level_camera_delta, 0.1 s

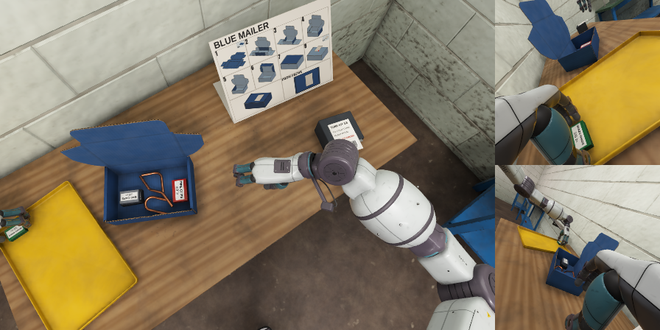R 18 806 229, -34 94 4, -93 -34 9, 59, tips 21 18 153, 30 98 154, 6 98 154. L -742 947 115, 0 100 0, -79 0 -62, 62, tips 21 -17 153, 30 -99 155, 5 -99 155. Base. Camera 978, 0 94 33, 100 0 0

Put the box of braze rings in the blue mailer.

R500500500500500500499t500501500i500500500m500500500 L501507500500500500501t500500500i500500500m500501500 B500500500
